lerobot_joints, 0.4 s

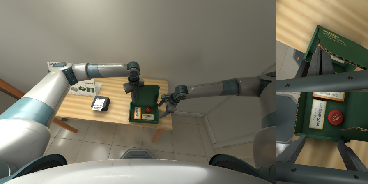R joints 80 49 -116 122 68 -48 -9, 458 -173 900, 2 31 -95, 100 -5 0, 90. L joints 76 20 -90 105 80 -89 115, 513 26 989, -8 1 -100, 50 -87 -5, 2. Torso joints 850. Base. Head 0 52. Camera 130 -1 1568, 61 0 -79, 0 -100 0
{"right_j1.pos": 79.9, "right_j2.pos": 48.9, "right_j3.pos": -116.0, "right_j4.pos": 121.5, "right_j5.pos": 67.6, "right_j6.pos": -48.1, "right_j7.pos": -8.9, "right_grip.pos": 70, "left_j1.pos": 75.9, "left_j2.pos": 20.4, "left_j3.pos": -90.3, "left_j4.pos": 105.5, "left_j5.pos": 80.2, "left_j6.pos": -89.3, "left_j7.pos": 115.2, "left_grip.pos": 2, "t1.pos": 849.8, "forward.pos": 0.0, "left.pos": 0.0, "turn_left.pos": 0.0, "pan.pos": 0.1, "tilt.pos": 52.0}

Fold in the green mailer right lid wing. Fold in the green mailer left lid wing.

{"right_j1.pos": 79.3, "right_j2.pos": 48.3, "right_j3.pos": -116.2, "right_j4.pos": 121.1, "right_j5.pos": 66.5, "right_j6.pos": -48.5, "right_j7.pos": -7.7, "right_grip.pos": 71, "left_j1.pos": 74.8, "left_j2.pos": 18.5, "left_j3.pos": -88.3, "left_j4.pos": 102.4, "left_j5.pos": 79.3, "left_j6.pos": -90.4, "left_j7.pos": 134.8, "left_grip.pos": 0, "t1.pos": 849.3, "forward.pos": 0.1, "left.pos": 0.0, "turn_left.pos": 0.0, "pan.pos": 0.0, "tilt.pos": 52.0}
